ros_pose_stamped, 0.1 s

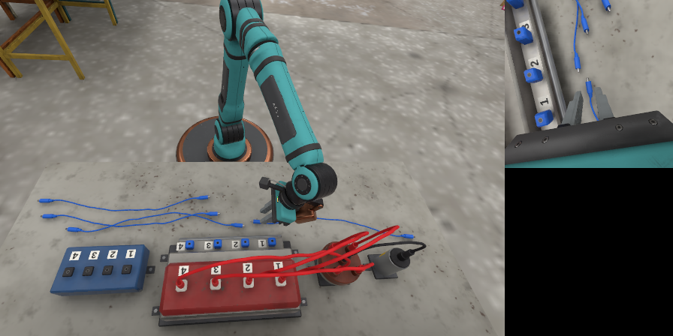R 656 -139 55, -20 -38 -91, -89 46 0, 24. Base. Camera 892 -355 720, -50 32 -81, 44 89 8
pose: {position: {x: 0.6558, y: -0.1386, z: 0.0546}, orientation: {x: 0.509, y: -0.833, z: 0.113, w: 0.186}}
gripper: {position: 0.0236}
base: {forward: 0.0000, left: 0.0000, turn_left: 0.000}

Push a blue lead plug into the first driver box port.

pose: {position: {x: 0.6520, y: -0.1465, z: 0.0237}, orientation: {x: 0.493, y: -0.843, z: 0.111, w: 0.186}}
base: {forward: 0.0002, left: 0.0000, turn_left: 0.000}
